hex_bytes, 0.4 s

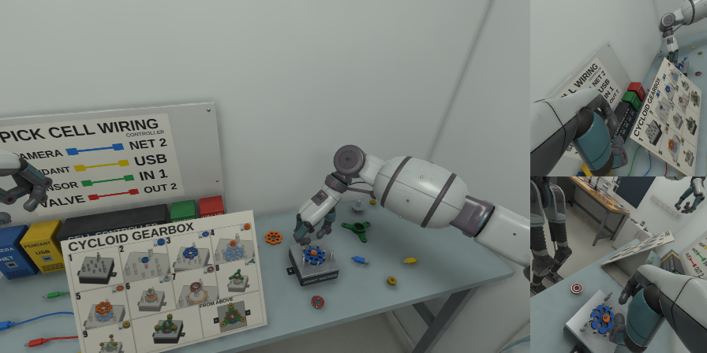R 139 578 533, 0 100 1, -90 1 -44, 10, tips 24 37 133, 26 80 136, 9 54 93. L -448 323 356, 0 100 0, -41 0 -91, 8, tips 24 -38 133, 26 -79 136, 9 -54 93. Base. Camera 1551, 0 56 83, 100 0 0

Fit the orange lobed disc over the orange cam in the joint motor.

3E98FB8337F4809CCAB9B7F274F8567DD8AE84D800800800800800800800800800EE5800800800800800800800800800800800800
